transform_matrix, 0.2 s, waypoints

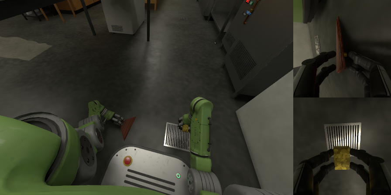R 421 -169 205, 1 0 -100, 1 100 0, 32, tips 18 -24 146, 18 24 146, -18 24 145, -18 -24 145. L 407 313 43, -10 -80 -59, 7 58 -81, 27, tips 18 21 147, 18 -22 147, -18 -22 147, -18 22 147. Base. Camera 104 19 870, 59 14 -79, 24 -97 0
right matrix: -1.000 0.009 0.006 0.421 0.009 1.000 -0.004 -0.169 -0.006 -0.004 -1.000 0.205; gripper: 0.032; thumb: 0.018 -0.024 0.146; index: 0.018 0.024 0.146; middle: -0.018 0.024 0.145; ring: -0.018 -0.024 0.145
left matrix: -0.992 0.071 -0.101 0.407 0.123 0.581 -0.804 0.313 0.001 -0.811 -0.585 0.043; gripper: 0.027; thumb: 0.018 0.021 0.147; index: 0.018 -0.022 0.147; middle: -0.018 -0.022 0.147; ring: -0.018 0.022 0.147
base: 0.000 0.000 0.000

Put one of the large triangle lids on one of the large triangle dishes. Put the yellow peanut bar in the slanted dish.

right matrix: -1.000 0.009 0.006 0.421 0.009 1.000 -0.002 -0.169 -0.006 -0.002 -1.000 0.205; gripper: 0.016; thumb: 0.018 -0.008 0.141; index: 0.020 -0.002 0.136; middle: -0.016 -0.002 0.134; ring: -0.016 0.004 0.133
left matrix: -0.993 0.071 -0.099 0.407 0.122 0.579 -0.806 0.308 0.000 -0.812 -0.583 0.041; thumb: 0.018 0.022 0.147
